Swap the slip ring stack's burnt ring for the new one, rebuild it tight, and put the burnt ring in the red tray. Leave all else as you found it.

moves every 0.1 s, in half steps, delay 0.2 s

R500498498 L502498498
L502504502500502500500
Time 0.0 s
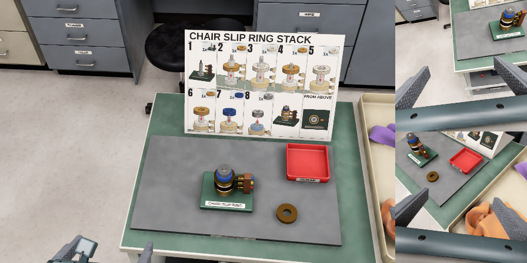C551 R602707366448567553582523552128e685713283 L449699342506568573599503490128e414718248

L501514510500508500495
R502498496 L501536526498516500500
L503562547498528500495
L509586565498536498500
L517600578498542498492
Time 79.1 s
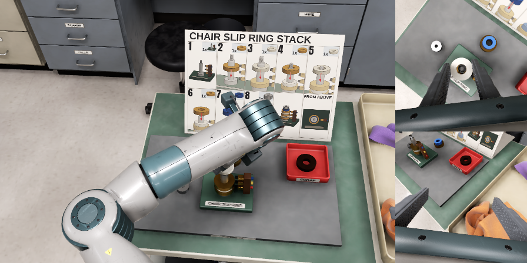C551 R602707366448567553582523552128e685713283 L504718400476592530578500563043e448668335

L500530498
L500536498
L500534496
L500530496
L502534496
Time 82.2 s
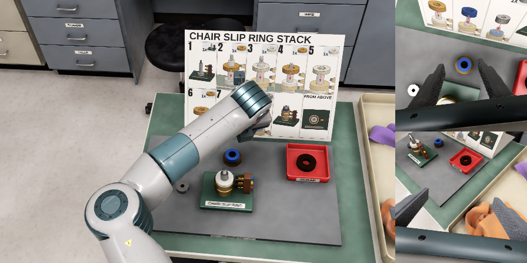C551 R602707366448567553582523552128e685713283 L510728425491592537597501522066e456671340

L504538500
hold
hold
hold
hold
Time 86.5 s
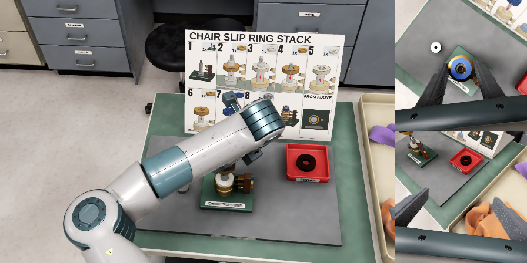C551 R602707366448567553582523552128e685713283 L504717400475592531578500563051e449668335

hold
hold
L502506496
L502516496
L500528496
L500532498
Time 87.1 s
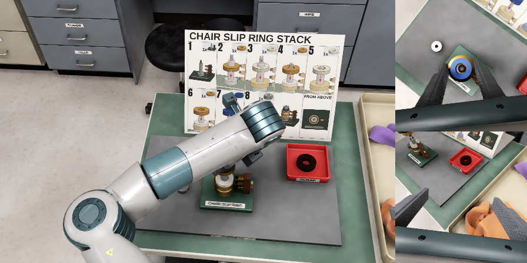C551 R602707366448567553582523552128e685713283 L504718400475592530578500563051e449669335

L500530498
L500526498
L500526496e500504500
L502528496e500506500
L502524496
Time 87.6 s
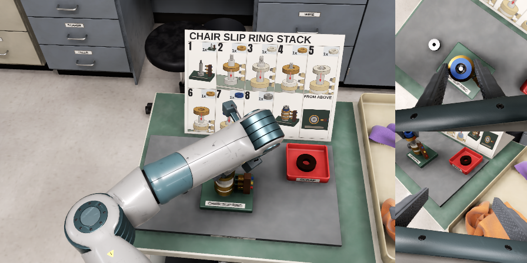C551 R602707366448567553582523552128e685713283 L504724400475592530578500563051e448672335

L500520498
L500512498
hold
hold
hold
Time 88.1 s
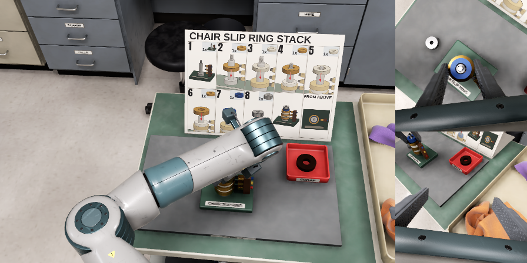C551 R602707366448567553582523552128e685713283 L504730400475592530578500563051e448673335

L502498496500500500514
hold
hold
hold
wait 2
L500490498
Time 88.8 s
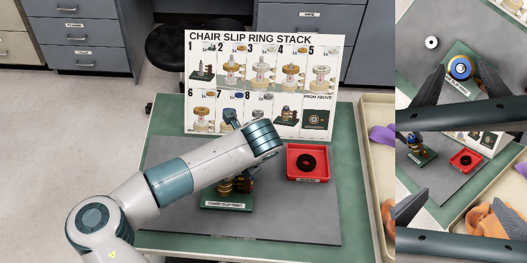C551 R602707366448567553582523552128e685713283 L504730400475592530578500563065e448673335

L500478498
L500456498500498498500
L498432496498496498500
L484426498497486494497
L457438503493474489507
L431460508492464483500
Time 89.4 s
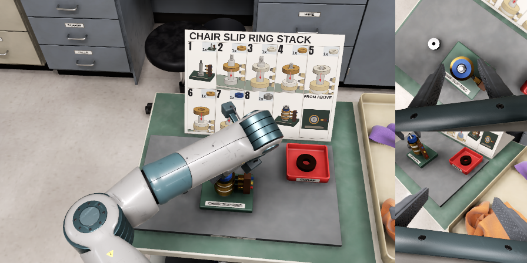C551 R602707366448567553582523552128e685713283 L504723400476592530577500564065e448671335

L410480510490460481500
L404496511490458479495
L406508512490456481500
L420522509490456481500
L437540507490456481500
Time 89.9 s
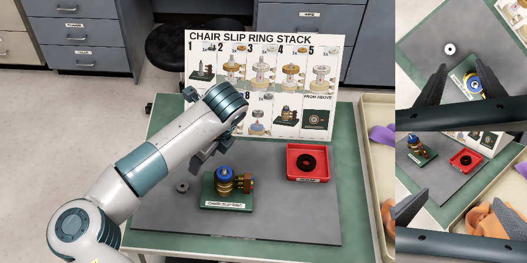C551 R601707366448567553582523552128e685713283 L489717402481596518559496581057e443668331

L453558503490456481495
L468574500490456481500
L482584498490456481500
L492588497490460481500e502528500
L500578496492466485500
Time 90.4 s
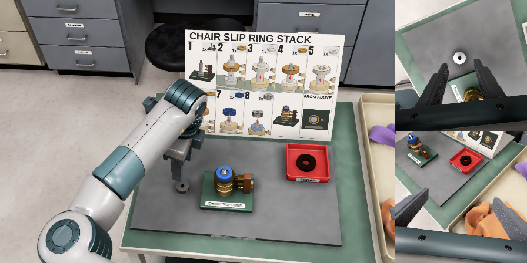C551 R602707366448567553582523552128e685713283 L478728403491599506531497595052e439672328

L500558496495474489500
L502536496497484492503
L502518496
L502506496500496498495
hold
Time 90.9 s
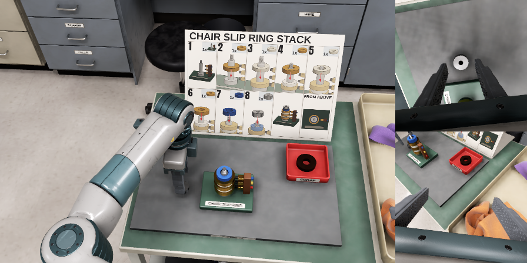C551 R602707366448567553582523552128e685714283 L477741403499600500512500599055e439676327

hold
hold
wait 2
L500506498
L500514498
L500526498
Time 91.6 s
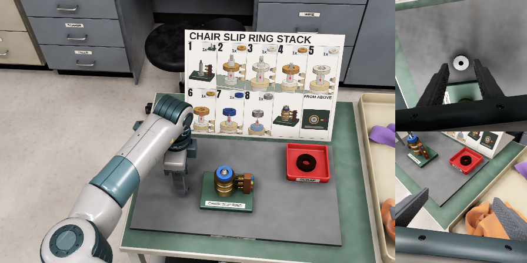C551 R602707366448567553582523552128e685714283 L477742403500600500510500599050e438677327

L500534498
L500532498
L502526498
hold
L502506496
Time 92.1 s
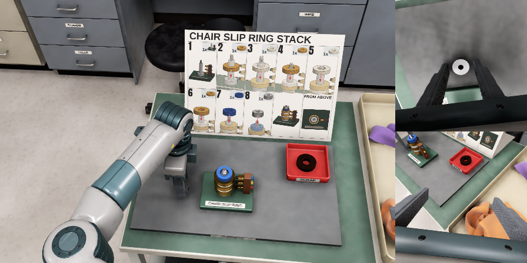C551 R602707366448567553582523552128e685714283 L477748403500600500510500599050e439679327

hold
L500498496500500500470
hold
hold
hold
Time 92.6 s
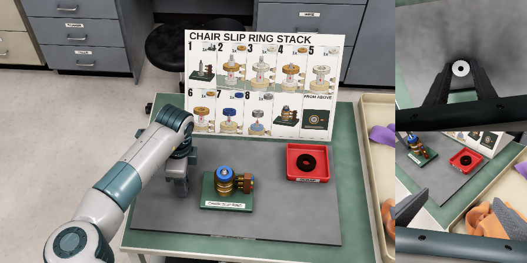C551 R602707366448567553582523552128e685714283 L477749403500600500510500599030e439680327

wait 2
L500486498
L502470498500496500500
L504442498500488500500
L506416497500478500500
L513390495500470500500
L519374494500462500500
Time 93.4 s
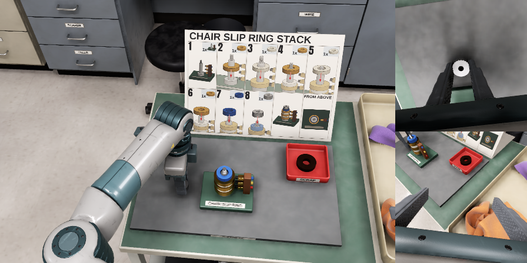C551 R601707366448567553582523552128e685714283 L477746403500600500508500600030e439679327

L533372492500458500500
L552382488500456500500
L578408485500456500500
L601438481500456500500
L611470480500460500500
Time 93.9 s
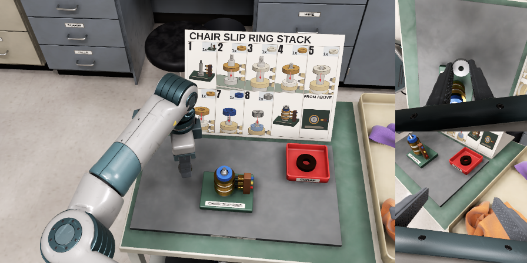C551 R602707366448567553582523552128e685714283 L482724403500600501483499599030e440671329

L607492480500464500500
L582508483498472500500
L554514488498480500500
L527512491500488500500
hold
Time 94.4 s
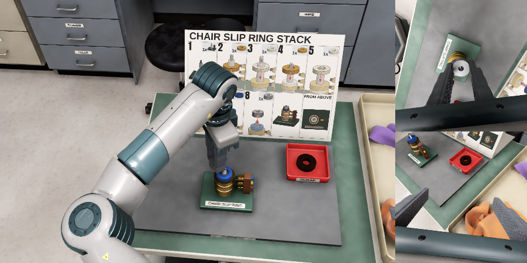C551 R602707366448567553582523552128e685714283 L501717400499600501458499591030e449670335

hold
hold
hold
L502502498
L502506500
L502510498
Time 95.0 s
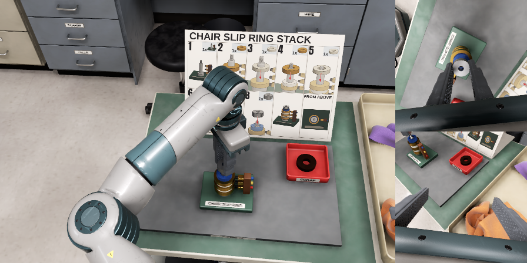C551 R602707366448567553582523552128e685713283 L504719399499600500453499588030e450671336

L500510498
L500512498
L500512498
L502512498
L502510496
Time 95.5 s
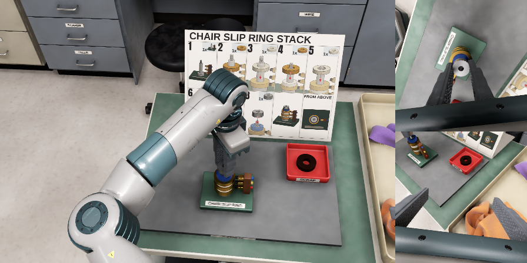C551 R602707366448567553582523552128e685714283 L504721399499600500453499588030e450672336

L502506496
hold
hold
L500500498500540500500e504496502
L500500498500582500500
